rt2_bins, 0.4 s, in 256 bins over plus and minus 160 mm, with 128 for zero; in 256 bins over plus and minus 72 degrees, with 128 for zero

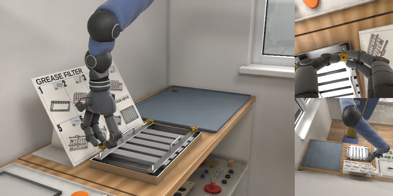R 694 273 68, 0 0 -100, 98 -21 0, 15, tips 0 -21 159, 15 17 161, -15 17 160. Base. Camera 56 973 488, 54 -80 -28, -83 -56 -1

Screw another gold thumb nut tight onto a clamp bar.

0 128 135 127 128 128 128 254 128 128 128 128 128 128 128 128 128 128 128 128
